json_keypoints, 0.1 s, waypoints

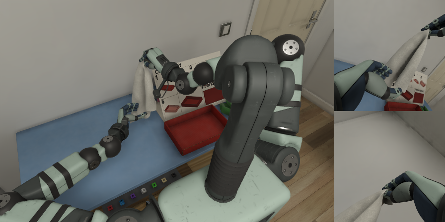R 561 -40 477, 84 23 -50, 48 13 87, 0, tips 13 32 105, 18 42 105, 4 39 106, -10 38 102. L 493 15 313, 17 -97 -18, -98 -18 0, 44, tips 13 -13 105, 18 -68 105, 3 -70 105, -10 -71 102. Base. Camera -87 206 911, 62 -33 -71, -47 -88 0
{"right": {"points": [461.0, -67.7, 536.8, 556.6, -41.6, 468.3, 566.2, -39.0, 485.7], "thumb": [13.0, 32.4, 104.8], "index": [18.4, 42.0, 105.5], "middle": [3.6, 39.1, 105.6], "ring": [-10.1, 38.1, 102.3]}, "left": {"points": [472.1, 131.2, 334.4, 461.6, 9.3, 313.1, 524.3, 20.6, 313.0], "thumb": [13.0, -12.8, 104.7], "index": [17.5, -68.1, 105.3], "middle": [3.5, -70.0, 105.4], "ring": [-10.3, -70.8, 102.1]}, "base": [0.0, 0.0, 0.000]}

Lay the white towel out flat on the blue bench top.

{"right": {"points": [459.8, -66.6, 537.8, 555.1, -40.6, 469.0, 564.8, -37.9, 486.3], "thumb": [19.0, 72.1, 79.4], "index": [14.4, 17.4, 91.5], "middle": [4.5, 27.2, 98.3], "ring": [-10.1, 38.7, 102.3]}, "left": {"points": [474.1, 105.9, 331.8, 461.5, -16.4, 310.6, 528.5, -4.3, 310.6], "thumb": [12.6, -8.9, 104.6], "index": [17.5, -69.5, 105.3], "middle": [3.4, -70.7, 105.4], "ring": [-10.4, -70.2, 102.1]}, "base": [0.0, 0.4, 0.000]}
